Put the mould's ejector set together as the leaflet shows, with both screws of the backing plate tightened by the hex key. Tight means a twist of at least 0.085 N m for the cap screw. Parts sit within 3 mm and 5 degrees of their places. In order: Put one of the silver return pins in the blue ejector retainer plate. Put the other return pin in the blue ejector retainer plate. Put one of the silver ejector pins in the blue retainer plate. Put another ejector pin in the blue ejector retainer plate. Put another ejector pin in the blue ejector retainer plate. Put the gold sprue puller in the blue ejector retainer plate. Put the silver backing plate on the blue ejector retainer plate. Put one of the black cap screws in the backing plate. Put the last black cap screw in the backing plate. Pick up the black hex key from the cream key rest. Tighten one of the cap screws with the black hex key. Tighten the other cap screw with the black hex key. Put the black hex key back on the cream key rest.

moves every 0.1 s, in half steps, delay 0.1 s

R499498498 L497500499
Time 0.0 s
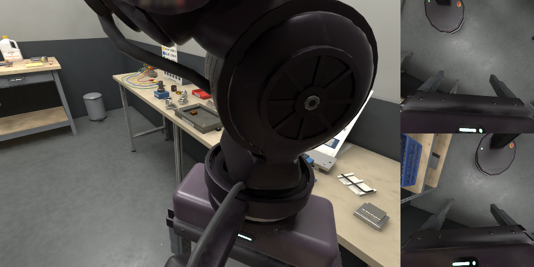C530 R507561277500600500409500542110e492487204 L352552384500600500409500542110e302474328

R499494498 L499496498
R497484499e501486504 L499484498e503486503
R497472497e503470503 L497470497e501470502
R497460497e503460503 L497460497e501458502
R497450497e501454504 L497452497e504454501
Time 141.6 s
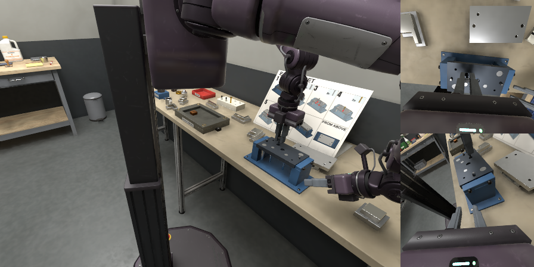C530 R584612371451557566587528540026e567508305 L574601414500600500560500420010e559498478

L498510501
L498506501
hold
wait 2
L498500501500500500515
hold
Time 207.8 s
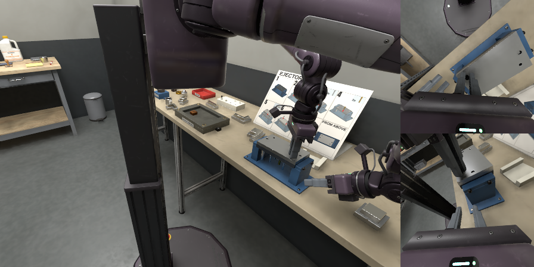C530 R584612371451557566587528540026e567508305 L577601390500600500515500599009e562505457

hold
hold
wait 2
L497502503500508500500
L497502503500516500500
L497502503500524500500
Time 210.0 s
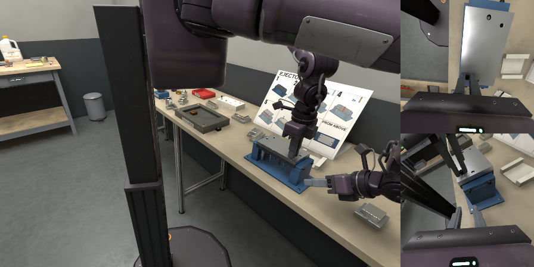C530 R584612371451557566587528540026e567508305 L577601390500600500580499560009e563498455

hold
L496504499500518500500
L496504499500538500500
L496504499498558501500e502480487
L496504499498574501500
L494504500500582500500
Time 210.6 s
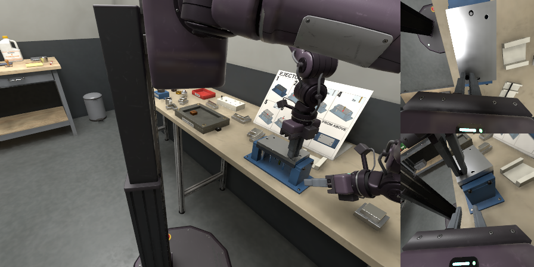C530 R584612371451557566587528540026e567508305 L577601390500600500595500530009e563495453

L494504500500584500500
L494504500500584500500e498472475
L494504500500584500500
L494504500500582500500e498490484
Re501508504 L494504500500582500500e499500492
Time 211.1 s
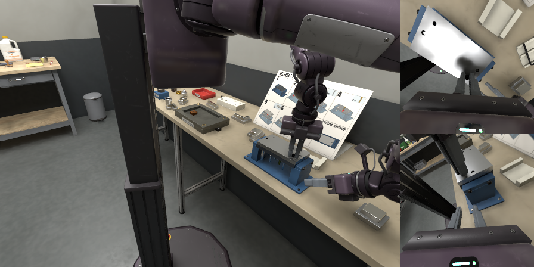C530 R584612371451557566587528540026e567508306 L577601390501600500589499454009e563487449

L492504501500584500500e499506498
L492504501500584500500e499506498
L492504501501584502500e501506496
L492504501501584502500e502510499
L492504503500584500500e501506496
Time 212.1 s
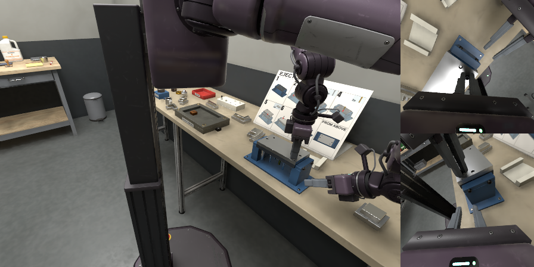C530 R584612371451557566587528541026e567508305 L578601390501600499454500411008e563486448

L493504505500566500500e500504494
L493504505500546500500e499498492
L493504505501526502500e499500492
Le500504494
hold
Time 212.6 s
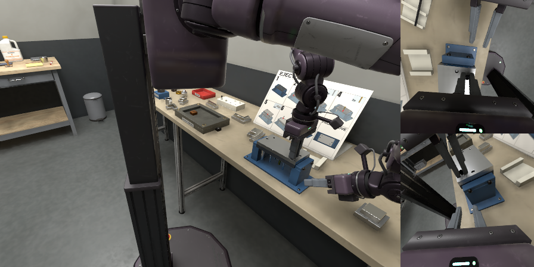C530 R584612371451557566587528541026e567508305 L577601390500600499420500440008e563485448

hold
hold
L493502505500516500500e501510504
L494502506500534500500e501514504
L494502506503552501500e500504494
L494502506503564501500e500504494
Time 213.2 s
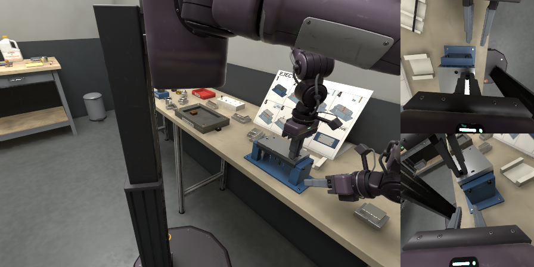C530 R584612371451557566587528541026e567508305 L577601390501600499413500451008e563486448

L494502506500570500500e499504498
L494502506500572500500e501506502
L494502506502574499500e501504496
L494502506503574501500e501506497
L494502506503572501500e500504494
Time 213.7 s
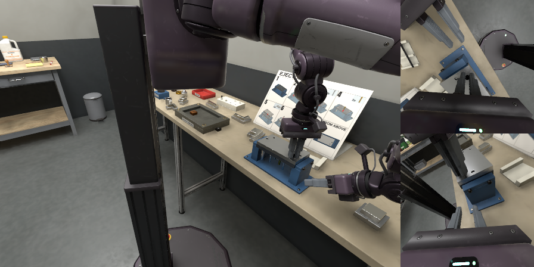C530 R584612371451557566587528540026e567508305 L577601389501600499401501514008e563486448

L496502506502572499500e500506494
L496502506502574499500
L496502506501570502500e500506500
L496502506501558502500
L496502506500542500500
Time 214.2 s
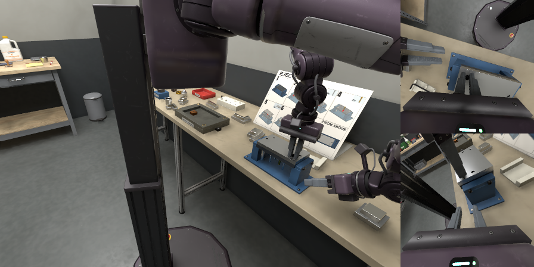C530 R584612371451557566587528541026e567508305 L577601390500600499432501573008e563486448

L496502506502522499500
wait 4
L496500506
hold
L496498506
hold
hold
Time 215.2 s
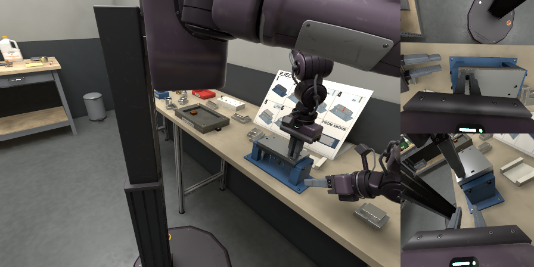C530 R584612371451557566587528540026e567509305 L577601390500600500447500585008e562485447

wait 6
L496498506500500500515
hold
hold
hold
hold
hold
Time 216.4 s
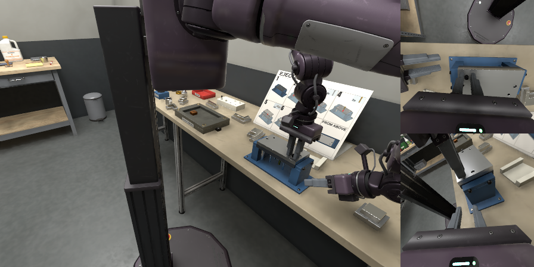C530 R584612371451557566587528540026e567508305 L577601390500600500448500585022e562484448

hold
hold
hold
hold
L496498501
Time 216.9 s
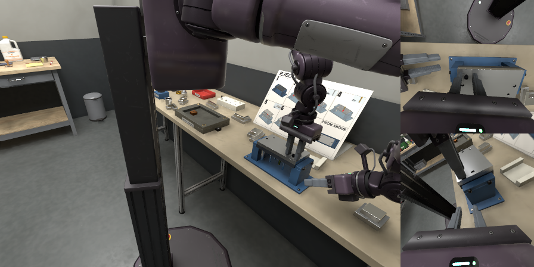C530 R584612371451557566587528541026e567509305 L577601390500600500447500585023e562484447

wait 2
L499492503
L499486503
L497478503
L496472506500498500500
L495470517500492500500
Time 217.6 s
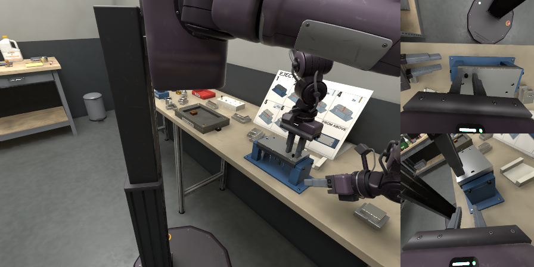C530 R584612371451557566587528540026e567509305 L577598390500600500448500585023e562483448

L492474532500484500500
L491484552500476500500
L485494565500468500500
L482500570500464500500
L482502570500464500500
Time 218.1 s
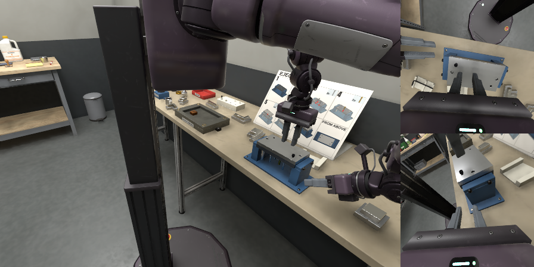C530 R584612371451557566587528540026e567509305 L575593400500600500433500574023e562479460

L482502570500464500500
L482500568500464500500
L484500567500464500500
L486500567500464500500
L486502569500464500500
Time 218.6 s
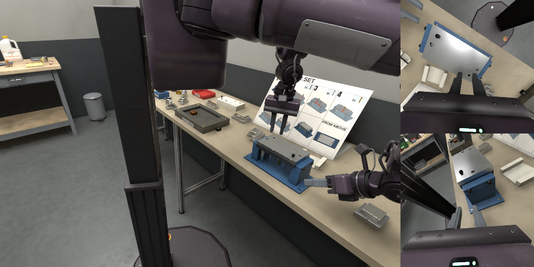C530 R584612371451557566587528540026e567509305 L571594419500600500411501546023e558479478

L485502571501464502500
L484500569500464500500e467522569
L484500567500462500500e462526573
L480502569500462500500e459518563
L481504571500464500500e451522564
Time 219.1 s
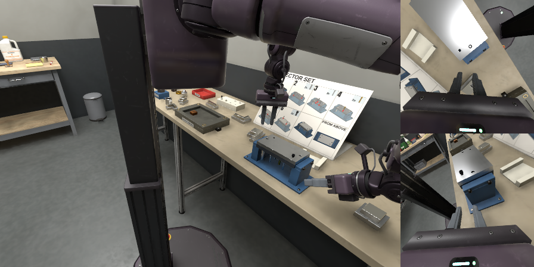C530 R584612371451557566587528541026e567508305 L567594438500600499401500512023e549483497

L482502570500464500500e444526564
L484498569500464500500e444518556
L484498569500464500500e445512547
L484500569500464500500e438520547
L486500569500464500500e440520540
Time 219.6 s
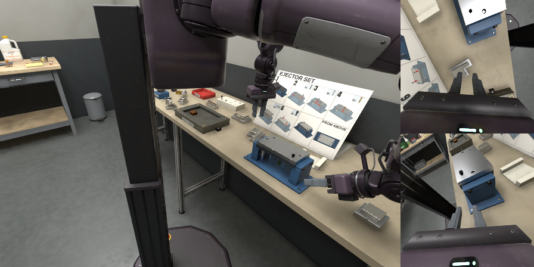C530 R584612371451557566587528540026e567508305 L563594457500600499403500477023e533487514

L487500570500464500500
L487500570502464499500
L486500569502464499500
L486502569500464500500
L484506569500464500500e440516521
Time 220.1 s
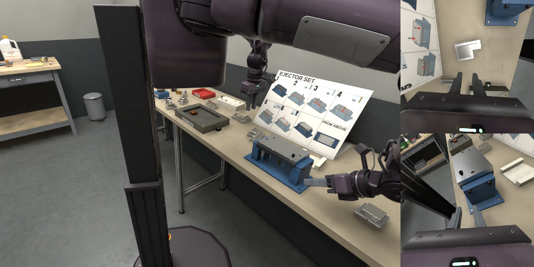C530 R584612371451557566587528540026e567508305 L560595477500600500416500445023e515490525

L483506572500464500500
L481506572500462500500
L481506571500462500500
L477506568501464502500
L478506569503464501500
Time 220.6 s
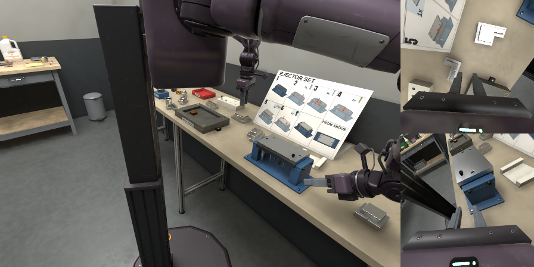C530 R584612371451557566587528540026e567508305 L555597497500600499441499419023e497493529

L481506571502464499500
L480504569500464500500
L478500569500464500500
L479500571500464500500
L481502572500464500500
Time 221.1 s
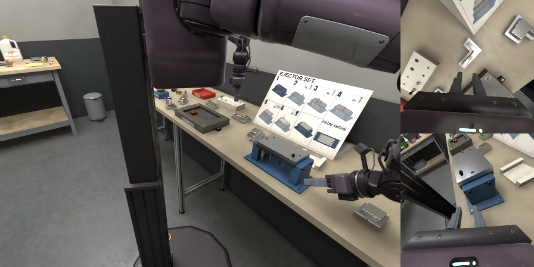C530 R584612371451557566587528540026e567508305 L550598517500600499472499404023e485495529

L481504572502464499500
L481504571502464499500
L481504571500464500500
L482506570500464500500
L482506570502464499500
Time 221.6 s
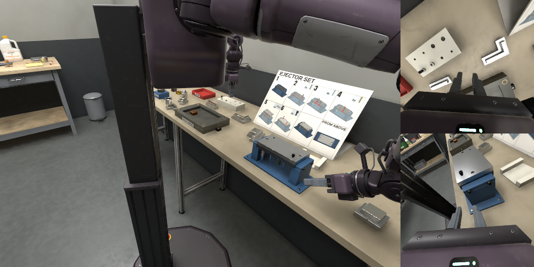C530 R584612371451557566587528540026e567508305 L545600537500600499507499400023e480495529

L482506570502464499500
L482506568500464500500
L482504568500464500500
L481504566502464499500
L481506560502468499500
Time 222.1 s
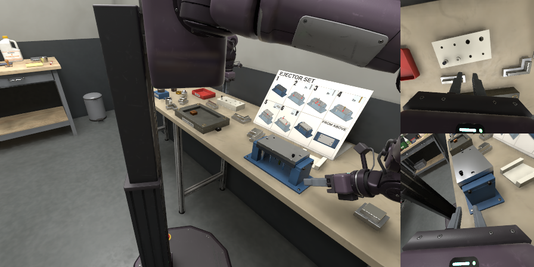C530 R584612371451557566587528540026e567508305 L540602557500600499541499409023e482495529

L484510550500476500500
L487516541501486502500
L493520528503492501500
L496522518502494499500
L497516510
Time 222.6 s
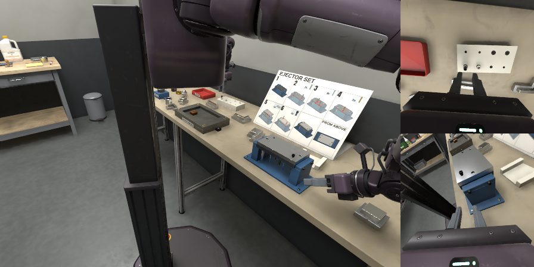C530 R584612371451557566587528540026e567508305 L537606571500600500558500419023e488496529

L498510505
L496506501
L497504499
hold
hold
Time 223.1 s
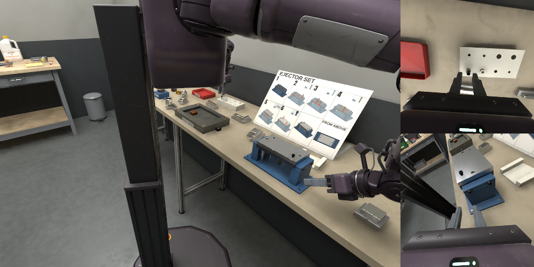C530 R584612371451557566587528540026e567508305 L536610573500600500560500420023e491497529

hold
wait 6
L498496494
hold
hold
L499498496
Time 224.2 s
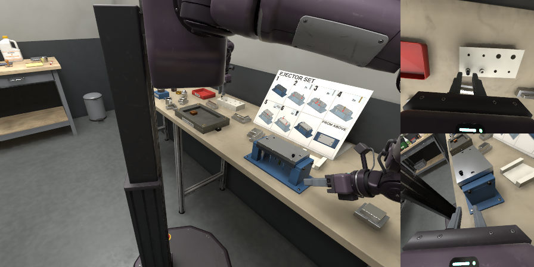C530 R584612371451557566587528540026e567508305 L536610572500600500560500420023e491497529

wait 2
L499498498
L497500499
L500504500
L500506500
L499506498
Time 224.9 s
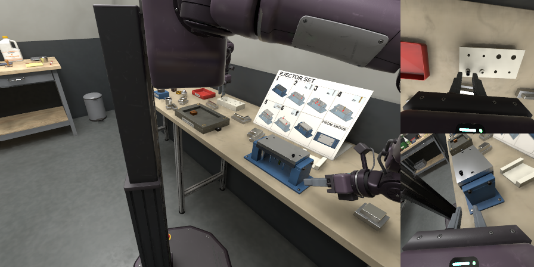C530 R584612371451557566587528540026e567508305 L537611572500600500560500420023e492498529

L499506498
L501506497
L499506498
L499504498
L497504497
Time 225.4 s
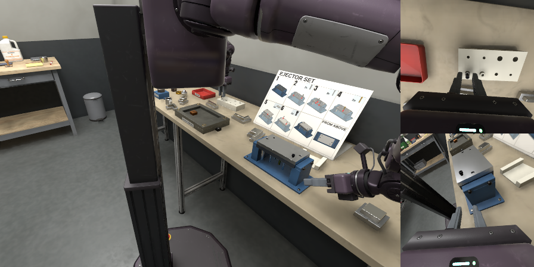C530 R584612371451557566587528540026e567508305 L537613573500600500560500420023e494499529

L497502497
hold
L499498498
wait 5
L499498496
hold
L499498496
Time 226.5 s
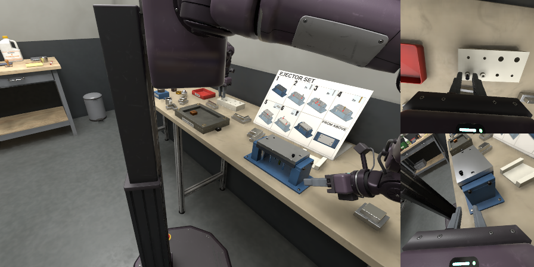C530 R584612371451557566587528540026e567508305 L537614573500600500560500420023e494499529

L499498496
hold
L499498496
hold
hold
L497498497500500500476
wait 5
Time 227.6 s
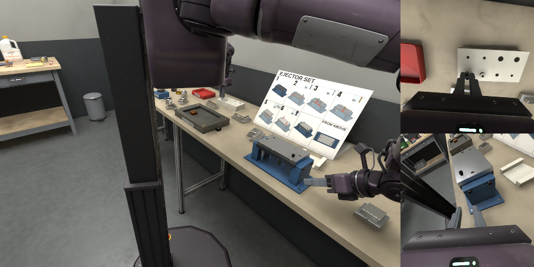C530 R584612371451557566587528540026e567508305 L537615572500600500560500420009e494499529

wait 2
L499494498
L499490496
L499486496
L497484497
L497484499
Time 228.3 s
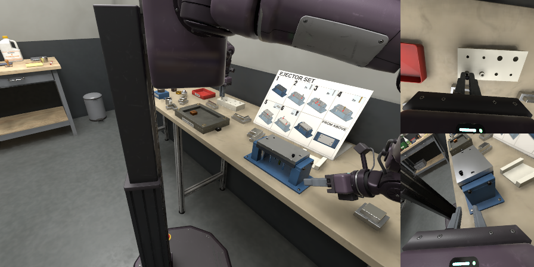C530 R584612371451557566587528540026e567508305 L537613572500600500560500420008e493499529

L499484498
L499480498
L497476497
L497472492500496500500
L501470485500490500500
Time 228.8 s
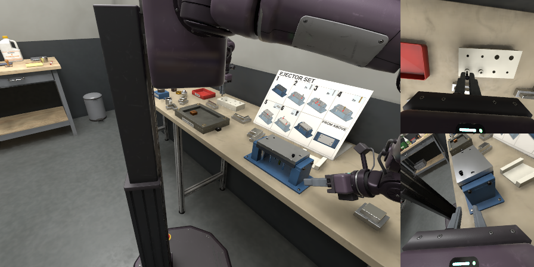C530 R584612371451557566587528540026e567508305 L537609572500600500560500420008e491497529

L504476469500486500500
L509484454500482500500
L512490445500476500500
L513490436500470500500
L516490431500466500500
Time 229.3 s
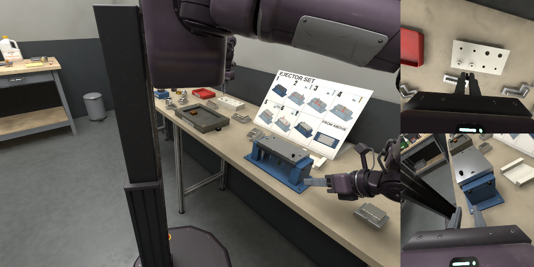C530 R584612371451557566587528540026e567508305 L540603563500600500571500430008e485495529

L515490429500464500500
L514490427498464501500
L514492427498464501500
L514492427500466500500
L512492426500466500500
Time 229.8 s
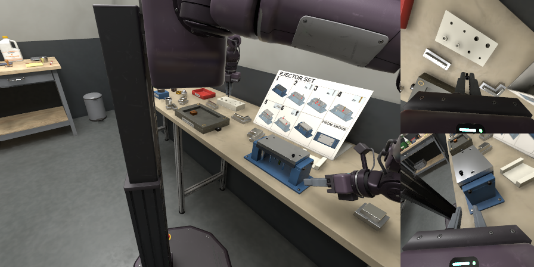C530 R584612371451557566587528540026e567508305 L544601544500600500591500458008e481495529

L512490426500464500500
L514488427500464500500
L516488426500464500500
L516490426500464500500
L515490429498466501500
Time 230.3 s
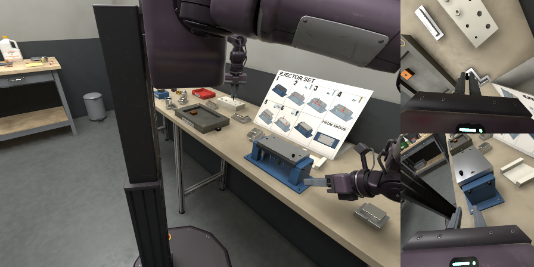C530 R584612371451557566587528540026e567508305 L549599524500600500600500490008e483495529

L515488429497466499500
L514490427500464500500
L514490427500464500500e547500500
L516490426500464500500e551496499
L517490428500464500500
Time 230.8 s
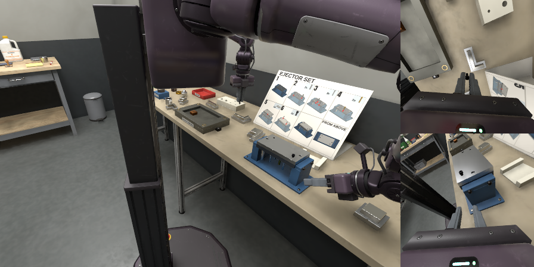C530 R584612371451557566587528540026e567508305 L553597504500600500597500524008e491495529

L513490430500464500500
L512490428500464500500
L514492427498466501500
L516492426498466501500
L516494426500464500500
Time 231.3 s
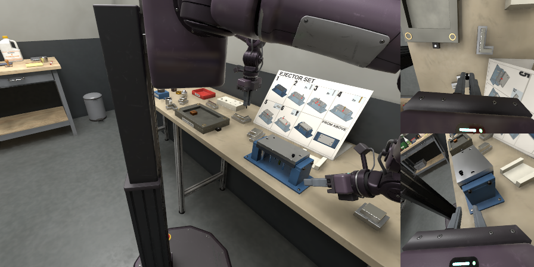C530 R584612371451557566587528540026e567508305 L558594485500600500584500555008e505496527

L514494427500464500500e570502475
L515492429500464500500
L515490429500464500500
L514490425500464500500
L512490421500466500500e572494457
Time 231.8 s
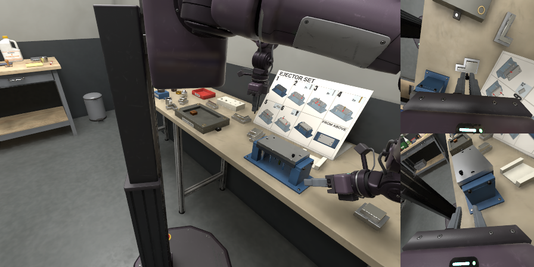C530 R584612371451557566587528540026e567508305 L563593465500600500560500580008e523498521

L514494419500470500500e577486447
L513496417499472498500e574486440
L512498415497474499500e568488435
L514498421498478501500
L513496430500480500500
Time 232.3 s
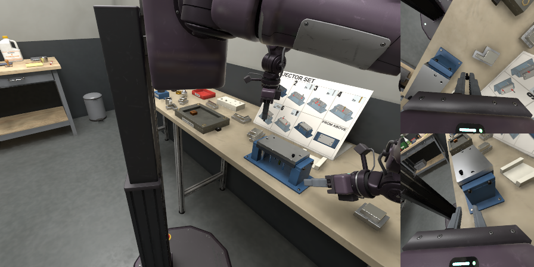C530 R584612371451557566587528540026e567509305 L567591442500600500535500594008e543495506

L509498442500482500500
L507500453500486500500
L505500460499490498500
L504500469499492498500
L504500475500492500500
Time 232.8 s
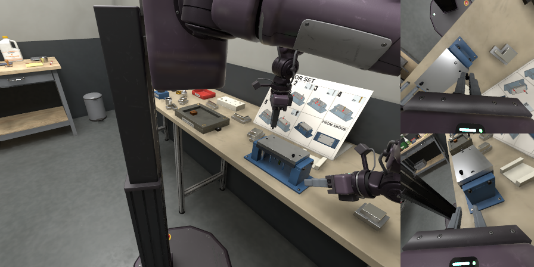C530 R584612371451557566587528540026e567509305 L571591426500600500521500598008e553498493

L502504480500494500500
L499508485500496500500
L497510492
L497510499499498498500
L496508501
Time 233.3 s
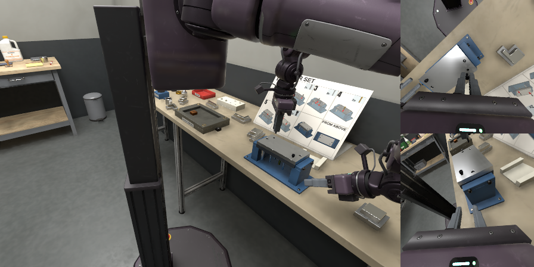C530 R584612371451557566587528540026e567509305 L572593421500600500516500599008e555500488

L495508504
L495506504
L495506504
L496506501
L496504501
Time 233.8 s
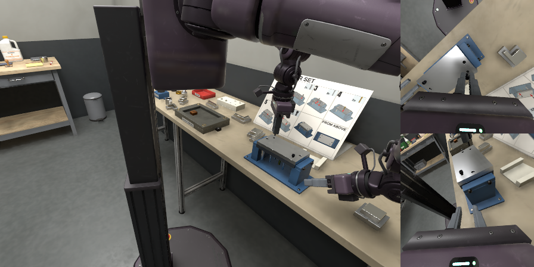C530 R584612371451557566587528540026e567509305 L571595421501600500515500599008e555501488

L496502501
L496502501
hold
hold
hold
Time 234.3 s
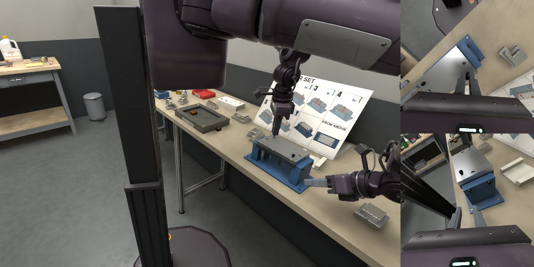C530 R584612371451557566587528540026e567509305 L571596421501600500515500599008e555502488

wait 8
L498500505
L498500507
hold
hold
hold
hold
L496500501
hold
L497502503
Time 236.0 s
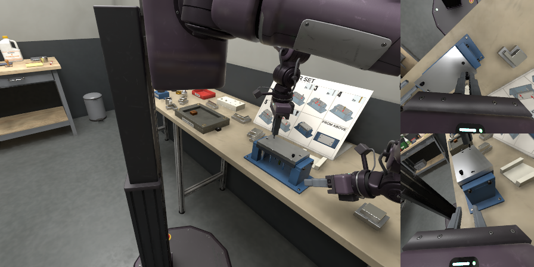C530 R584612371451557566587528540026e567509305 L571597421501600500515500599008e555502488

hold
hold
L498500501
L498502501
L496502501e501496497
Le501494497
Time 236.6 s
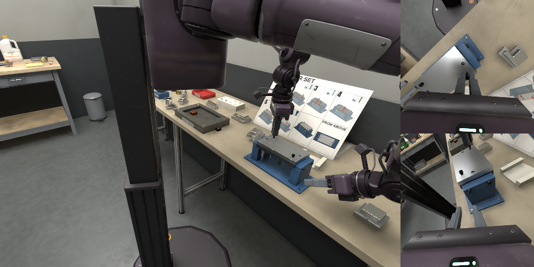C530 R584612371451557566587528540026e567509305 L571598422501600500515500599008e555502488

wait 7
L498500501
hold
L498500501
hold
L496502501
hold
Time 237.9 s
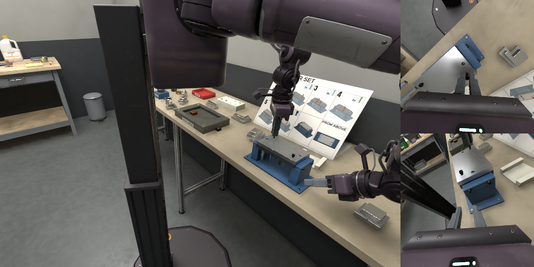C530 R584612371451557566587528540026e567508305 L571598421501600500515500599008e555502488

hold
L498500501
L498502501
hold
hold
L497500503
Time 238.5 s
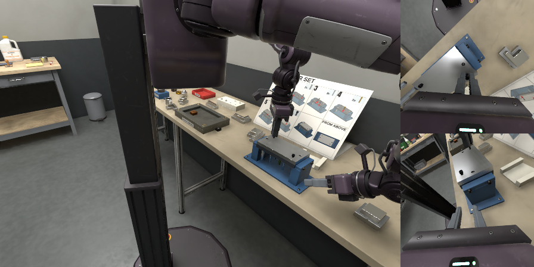C530 R584612371451557566587528540026e567508305 L571599421501600500515500599008e555502488

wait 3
L496500501
hold
L496502501
L498504501
L498504501
L498502501
